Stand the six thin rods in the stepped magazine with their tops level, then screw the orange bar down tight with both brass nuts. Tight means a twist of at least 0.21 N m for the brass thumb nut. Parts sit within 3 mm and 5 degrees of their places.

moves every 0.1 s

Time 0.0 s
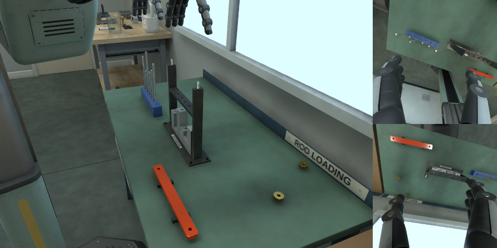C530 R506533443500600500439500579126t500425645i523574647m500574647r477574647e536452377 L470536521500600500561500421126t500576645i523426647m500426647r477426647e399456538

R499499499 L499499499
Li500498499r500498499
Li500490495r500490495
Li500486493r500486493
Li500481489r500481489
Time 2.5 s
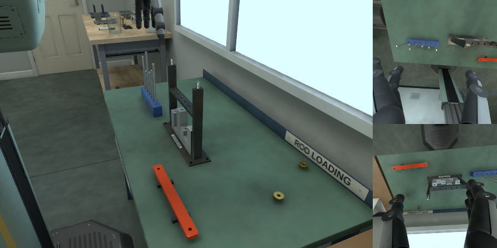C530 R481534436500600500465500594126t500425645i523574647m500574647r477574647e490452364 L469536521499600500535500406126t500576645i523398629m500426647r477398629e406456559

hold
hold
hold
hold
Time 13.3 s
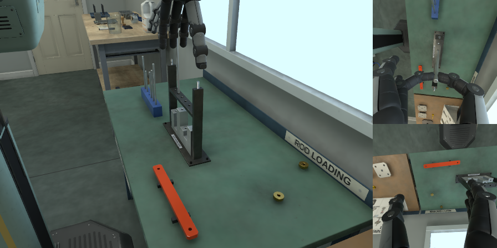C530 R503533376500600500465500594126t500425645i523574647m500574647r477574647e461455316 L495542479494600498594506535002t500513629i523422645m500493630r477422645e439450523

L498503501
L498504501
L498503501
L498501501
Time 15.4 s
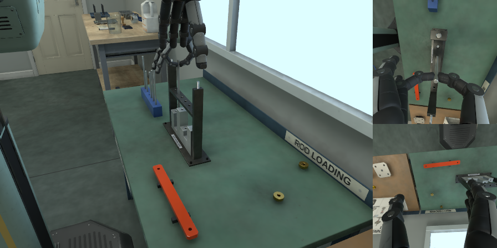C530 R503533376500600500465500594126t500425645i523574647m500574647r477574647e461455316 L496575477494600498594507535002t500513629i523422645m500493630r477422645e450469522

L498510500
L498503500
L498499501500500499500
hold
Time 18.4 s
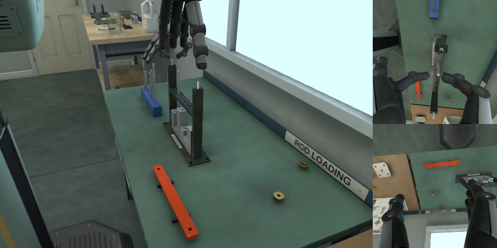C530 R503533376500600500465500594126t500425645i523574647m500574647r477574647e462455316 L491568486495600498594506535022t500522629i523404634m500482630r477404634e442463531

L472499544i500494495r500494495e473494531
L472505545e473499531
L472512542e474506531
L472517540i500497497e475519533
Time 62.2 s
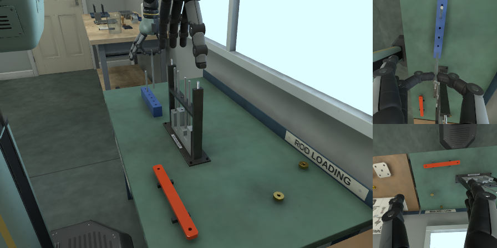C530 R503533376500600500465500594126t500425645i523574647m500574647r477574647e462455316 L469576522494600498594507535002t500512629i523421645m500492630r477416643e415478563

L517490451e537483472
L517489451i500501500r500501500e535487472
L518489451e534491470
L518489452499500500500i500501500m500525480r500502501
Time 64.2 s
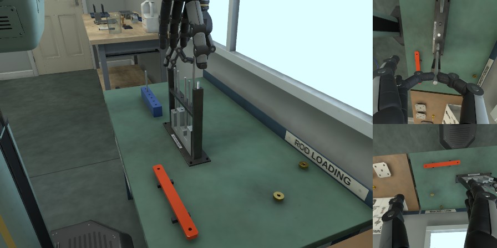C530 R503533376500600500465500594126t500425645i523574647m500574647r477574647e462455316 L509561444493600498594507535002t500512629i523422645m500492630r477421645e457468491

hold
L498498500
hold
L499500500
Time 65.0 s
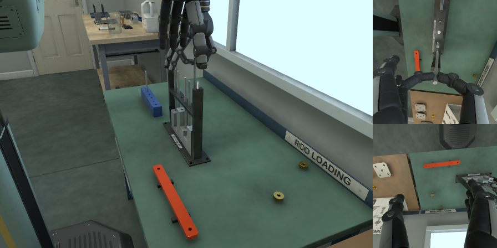C530 R503533376500600500465500594126t500425645i523574647m500574647r477574647e462455316 L510562442493600498594507535002t500512629i523422645m500492630r477421645e457469489

L498502499
L498502500
L498502500
L498503500
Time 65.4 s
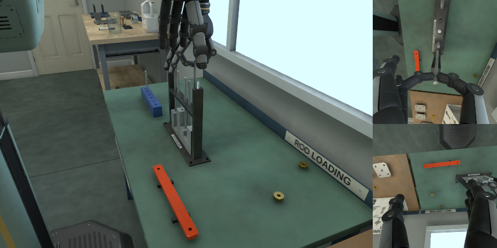C530 R503533376500600500465500594126t500425645i523574647m500574647r477574647e462455316 L510563442493600498594507535002t500512629i523422645m500492630r477421645e457470489

L498503500
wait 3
L498499501
hold
L497499502
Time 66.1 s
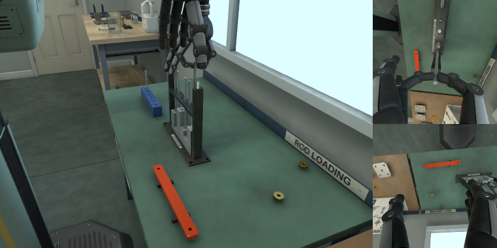C530 R503533376500600500465500594126t500425645i523574647m500574647r477574647e462455316 L510564442493600498594507535002t500512629i523422645m500492630r477421645e458470489

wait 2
L498499501
hold
L498500501
L497507503
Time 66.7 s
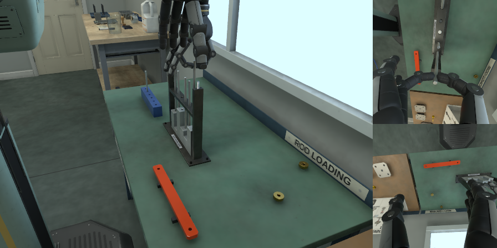C530 R503533376500600500465500594126t500425645i523574647m500574647r477574647e462455316 L509564442493600498594507535002t500512629i523422645m500492630r477421645e458470489

L496516505
L496524505
L497526504
L498523502
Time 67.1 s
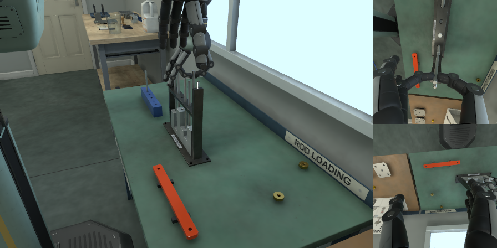C530 R503533376500600500465500594126t500425645i523574647m500574647r477574647e462455316 L509574444493600498594507535002t500512629i523422645m500492630r477421645e459476491

L498518501
L498513501
L498509501
L498508501
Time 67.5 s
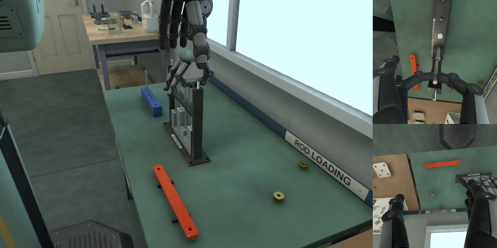C530 R503533376500600500465500594126t500425645i523574647m500574647r477574647e461455316 L509580444493600498594507535002t500512629i523422645m500492630r477421645e460480491

L498509501
hold
L498501500
hold
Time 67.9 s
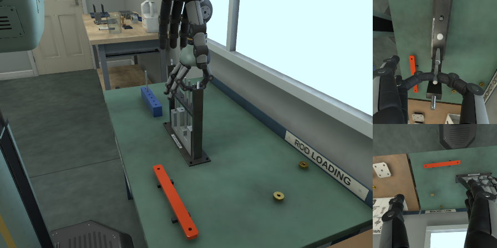C530 R503533376500600500465500594126t500425645i523574647m500574647r477574647e462455316 L509583444494600498594507535002t500512629i523422645m500492630r477421645e460482491

hold
L498500501t500488492m500520485r500501500
Lt500496498m500508496
Lt500501500m500501500r500499500
Lm500499500r500499500
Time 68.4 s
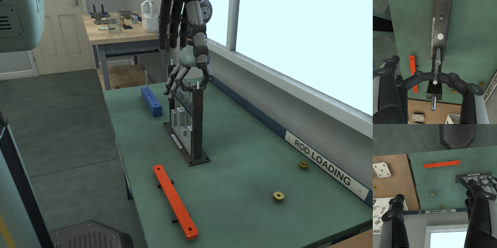C530 R503533376500600500465500594126t500425645i523574647m500574647r477574647e462455316 L508583444494600498594507535004t500513629i523422645m500492631r477420645e460482491

Lt500501500
L498497501t500501500m500499500
L498486501t500503499m500497499
L496473504t500507499i500492496m500492499r500493496
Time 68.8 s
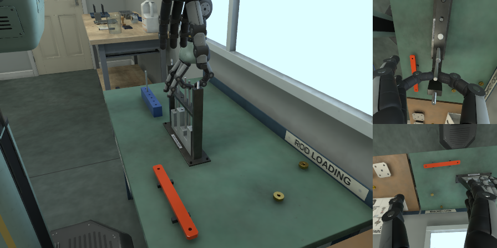C530 R503533376500600500465500594126t500425645i523574647m500574647r477574647e462455316 L508579444494600498594507534008t500515629i523422645m500489631r477420645e460480491

L491465514t500508500i500486492m500492500r500487492e493474515
L485464526t500504500i500486492r500483489
L479476539i500487491r500487491
L476489548t500499501i500490493m500499500r500490492
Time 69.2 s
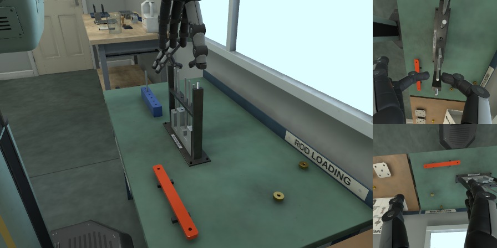C530 R503533376500600500465500594126t500425645i523574647m500574647r477574647e461455316 L502567457494600498594506535020t500521628i523406635m500482631r477403634e456470504

L476497551t500499501i500492494r500493495
L475498551i500494496
L473499552i500496497
L473500551r500499499e475494541
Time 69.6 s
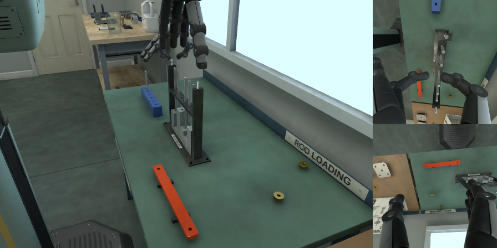C530 R503533376500600500465500594126t500425645i523574647m500574647r477574647e461455316 L492567479494600498594507535020t500520629i523398629m500482631r477398629e447467526

L473501551
L473502550
L475505550
L477510550
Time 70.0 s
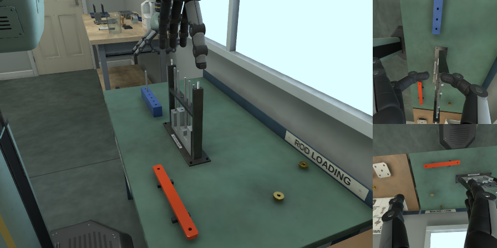C530 R503533376500600500465500594126t500425645i523574647m500574647r477574647e461455315 L482568499494600497594507534020t500520629i523397629m500482631r477397629e434466544

L478516549e474508528
L477520547e474509526
L476523546e473512525
L477524545e473521525
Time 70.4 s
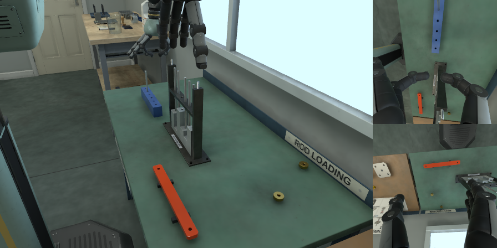C530 R503533376500600500465500594126t500425645i523574647m500574647r477574647e462455315 L472578522494600497594507534020t500520629i523397629m500482631r477397629e422470556

L476525544e471526525
L476526544
L477527544e471524519
L478527544e472522516
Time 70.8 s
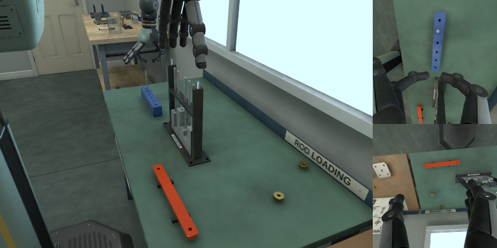C530 R503533376500600500465500594126t500425645i523574647m500574647r477574647e461455315 L463590541493600497594507534020t500520629i523397629m500482631r477397629e409481567

L478528543e474524513
L481527540e478525510
L485526529
L491525517
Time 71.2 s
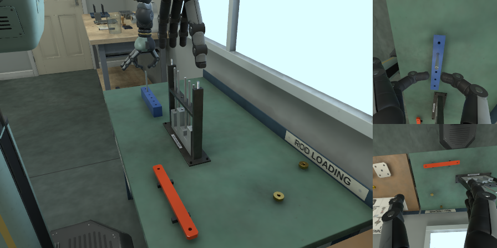C530 R503533376500600500465500594126t500425645i523574647m500574647r477574647e461455316 L456602557493600497594507534020t500520629i523397629m500482631r477397629e399491571

L496523506e501518501
L499519500
L499511499
hold
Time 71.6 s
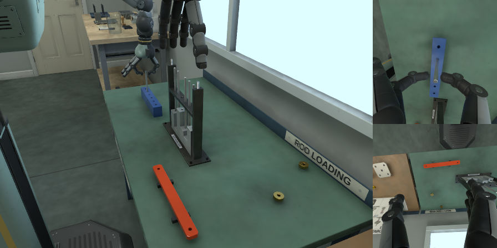C530 R503533376500600500465500594126t500425645i523574647m500574647r477574647e462455316 L455609558493600498594507534020t500520629i523397629m500482631r477397629e399496571

hold
hold
hold
hold
L500500499
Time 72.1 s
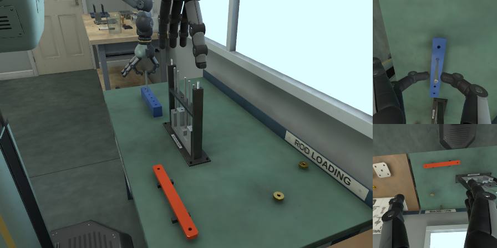C530 R503533376500600500465500594126t500425645i523574647m500574647r477574647e461455316 L455609558494600498594507535020t500520629i523397629m500482631r477397629e399496571

L501500498
hold
hold
hold
L499500500500500499500t500496500m500504500
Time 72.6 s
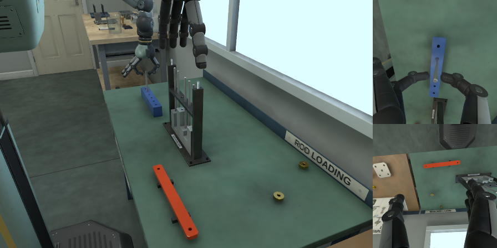C530 R503533376500600500465500594126t500425645i523574647m500574647r477574647e462455316 L456609557494600498594507535020t500520629i523397629m500482631r477397629e400496571

Lt500495500m500505500
L500501499t500495500m500505500
Lt500496500m500505500
Lt500497500m500505500
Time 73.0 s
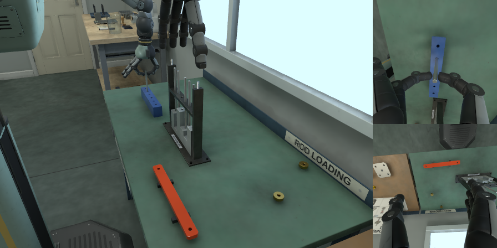C530 R503533376500600500465500594126t500425645i523574647m500574647r477574647e461455316 L456610557494600498594506535008t500514629i523397629m500488631r477397629e400497571

L499499500t500497500m500505500
Lt500496500m500505500
Lt500498498m500505497r500501501
Lt500492494i500503502m500514490r500505504
Lt500486489i500506505m500522482r500506505
